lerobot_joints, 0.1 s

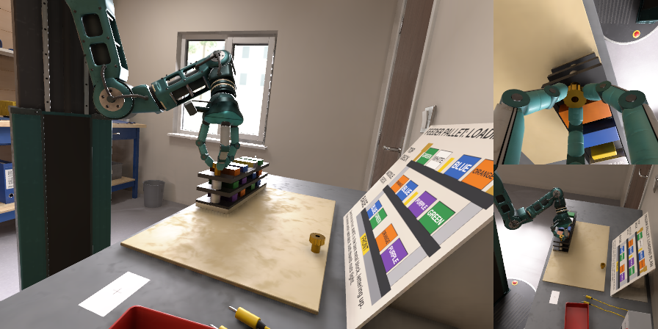R joints -54 8 114 -43 -110 -117, 330 229 126, 0 0 -100, -88 47 0, 20, tips 0 -19 152, 16 9 151, -15 9 152. Torso joints 796. Base. Camera 799 -158 235, -68 71 -17, 70 70 10
{"j1.pos": -54.5, "j2.pos": 7.9, "j3.pos": 114.2, "j4.pos": -42.7, "j5.pos": -109.6, "j6.pos": -116.7, "grip.pos": 13, "thumb_x.pos": 0.0, "thumb_y.pos": -19.4, "thumb_z.pos": 152.0, "index_x.pos": 15.7, "index_y.pos": 9.0, "index_z.pos": 151.3, "middle_x.pos": -14.8, "middle_y.pos": 8.6, "middle_z.pos": 151.7, "t1.pos": 796.1, "forward.pos": 0.0, "left.pos": 0.0, "turn_left.pos": 0.0}

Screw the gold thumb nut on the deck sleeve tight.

{"j1.pos": -54.2, "j2.pos": 8.4, "j3.pos": 113.7, "j4.pos": -43.5, "j5.pos": -111.0, "j6.pos": -115.3, "grip.pos": 3, "thumb_x.pos": 0.0, "thumb_y.pos": 4.8, "thumb_z.pos": 138.7, "index_x.pos": -11.9, "index_y.pos": -6.7, "index_z.pos": 131.7, "middle_x.pos": 12.9, "middle_y.pos": -7.3, "middle_z.pos": 131.8, "t1.pos": 796.2, "forward.pos": 0.0, "left.pos": 0.0, "turn_left.pos": 0.0}
